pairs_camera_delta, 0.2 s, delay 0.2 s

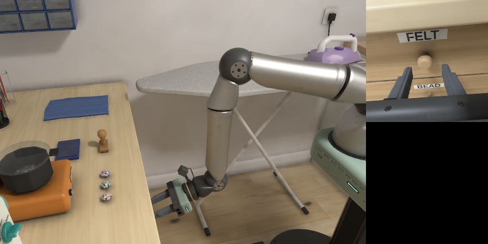R -100 275 930, -91 42 -2, -25 -51 82, 48. Base. Camera 1401, 1 -85 -52

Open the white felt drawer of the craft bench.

position x=-38 y=+16 z=-4 rotation rx=+0.0 ry=-0.3 rz=+0.4 grip=-3
